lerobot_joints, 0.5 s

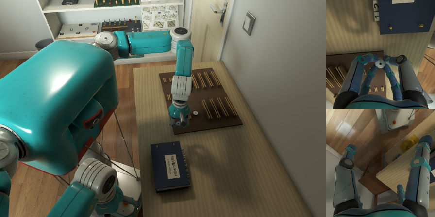R joints 68 68 -53 137 94 -97 54, 321 -240 899, -1 -2 -100, 88 48 -2, 126, tips 0 -72 123, 93 0 111, 0 72 123, -94 0 110. L joints 80 52 -71 115 89 -88 148, 407 164 861, -1 0 -100, -36 -93 0, 20, tips 0 16 123, 16 0 123, 0 -17 122, -17 0 123. Torso joints 360. Base. Camera 527 -369 1549, -22 64 -74, 94 33 0
{"right_j1.pos": 67.8, "right_j2.pos": 68.5, "right_j3.pos": -52.6, "right_j4.pos": 137.2, "right_j5.pos": 94.1, "right_j6.pos": -96.9, "right_j7.pos": 53.9, "right_grip.pos": 100, "right_thumb_x.pos": 0.0, "right_thumb_y.pos": -72.4, "right_thumb_z.pos": 123.4, "right_index_x.pos": 93.1, "right_index_y.pos": 0.0, "right_index_z.pos": 111.3, "right_middle_x.pos": 0.0, "right_middle_y.pos": 72.4, "right_middle_z.pos": 123.4, "right_ring_x.pos": -94.1, "right_ring_y.pos": 0.0, "right_ring_z.pos": 110.4, "left_j1.pos": 79.9, "left_j2.pos": 52.4, "left_j3.pos": -70.7, "left_j4.pos": 114.8, "left_j5.pos": 88.5, "left_j6.pos": -88.3, "left_j7.pos": 147.5, "left_grip.pos": 16, "left_thumb_x.pos": 0.0, "left_thumb_y.pos": 15.9, "left_thumb_z.pos": 122.7, "left_index_x.pos": 16.3, "left_index_y.pos": 0.0, "left_index_z.pos": 123.0, "left_middle_x.pos": 0.0, "left_middle_y.pos": -17.1, "left_middle_z.pos": 122.5, "left_ring_x.pos": -16.7, "left_ring_y.pos": 0.0, "left_ring_z.pos": 123.0, "t1.pos": 360.1, "forward.pos": 0.0, "left.pos": 0.0, "turn_left.pos": 0.0}

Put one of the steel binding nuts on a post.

{"right_j1.pos": 67.8, "right_j2.pos": 68.5, "right_j3.pos": -52.6, "right_j4.pos": 137.1, "right_j5.pos": 94.2, "right_j6.pos": -96.9, "right_j7.pos": 53.9, "right_grip.pos": 100, "right_thumb_x.pos": 0.0, "right_thumb_y.pos": -71.4, "right_thumb_z.pos": 123.4, "right_index_x.pos": 96.2, "right_index_y.pos": 0.0, "right_index_z.pos": 108.2, "right_middle_x.pos": 0.0, "right_middle_y.pos": 71.9, "right_middle_z.pos": 123.6, "right_ring_x.pos": -97.0, "right_ring_y.pos": 0.0, "right_ring_z.pos": 107.7, "left_j1.pos": 81.3, "left_j2.pos": 42.4, "left_j3.pos": -72.2, "left_j4.pos": 109.3, "left_j5.pos": 86.2, "left_j6.pos": -88.3, "left_j7.pos": 152.0, "left_grip.pos": 4, "left_thumb_x.pos": 0.0, "left_thumb_y.pos": 5.8, "left_thumb_z.pos": 117.6, "left_index_x.pos": -0.7, "left_index_y.pos": 0.0, "left_index_z.pos": 114.1, "left_middle_x.pos": 0.0, "left_middle_y.pos": -2.2, "left_middle_z.pos": 115.5, "left_ring_x.pos": -1.5, "left_ring_y.pos": 0.0, "left_ring_z.pos": 115.8, "t1.pos": 360.1, "forward.pos": 0.0, "left.pos": 0.1, "turn_left.pos": 0.0}
